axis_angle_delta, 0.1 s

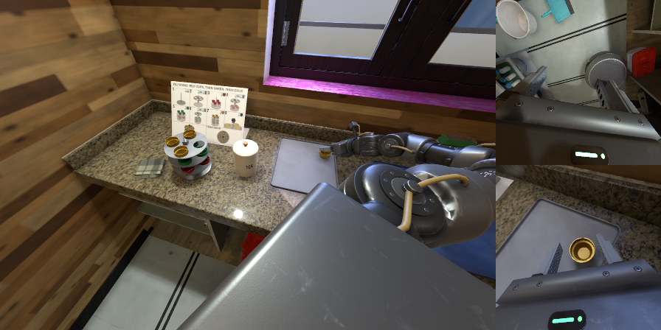R 288 -756 76, 72 -26 -64, -34 -94 0, 64. L 338 458 242, 0 0 -100, 0 -100 0, 110. Base. Head -43 47. Camera 108 -54 601, 50 -47 -73, -68 -73 0

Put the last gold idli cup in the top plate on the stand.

right position: 0.1 -0.3 -1.4
left position: 0.0 0.0 0.0
base: 0.0 0.0 0.0
head: 0.1 0.1
